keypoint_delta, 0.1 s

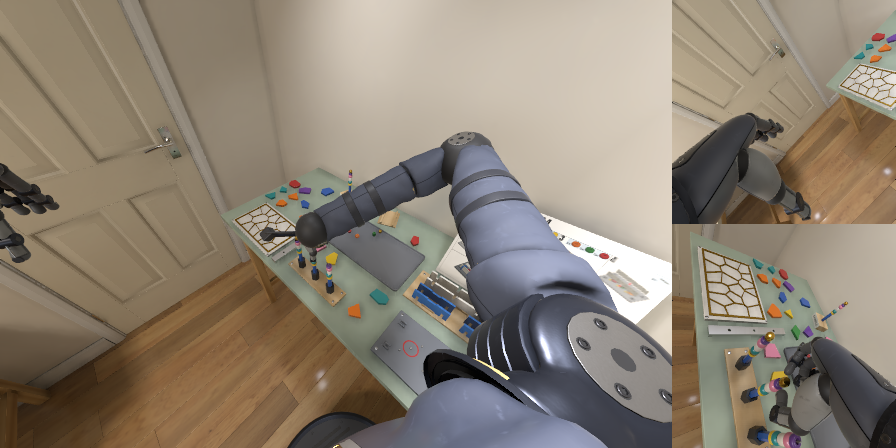R -66 519 427, 1 100 0, -5 0 100, 12, tips 17 28 106, 17 66 108, 6 43 73, -10 39 63, -21 39 57. L -441 227 235, 0 100 0, 51 0 -86, 96, tips 15 12 123, 21 -106 124, 4 -106 125, -13 -107 122, -28 -104 102. Base. Head -31 44. Camera 665, 0 69 73, 100 0 0

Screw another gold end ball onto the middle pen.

R500499502513499499482499499t500500500i500500500m500500501r500500501l500500502 L499499500 B500500500 E501500
